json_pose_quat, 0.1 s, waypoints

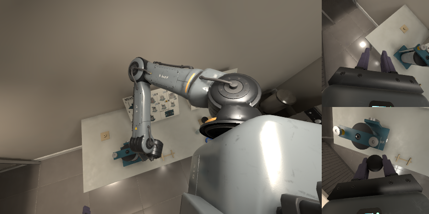R 286 -117 288, 32 5 -94, -54 -81 -23, 40. L 470 197 344, 55 -21 -81, -36 -93 0, 34. Camera 174 -61 1049, 10 -43 -90, -97 -22 0
{"right": {"position": [0.286, -0.117, 0.288], "rotation": [0.076, -0.939, 0.301, -0.149], "gripper": 0.040}, "left": {"position": [0.470, 0.197, 0.344], "rotation": [0.058, 0.934, -0.175, 0.305], "gripper": 0.034}}

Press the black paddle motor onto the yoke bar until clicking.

{"right": {"position": [0.311, -0.109, 0.301], "rotation": [0.081, -0.954, 0.230, -0.176], "gripper": 0.001}, "left": {"rotation": [0.059, 0.934, -0.179, 0.303]}}
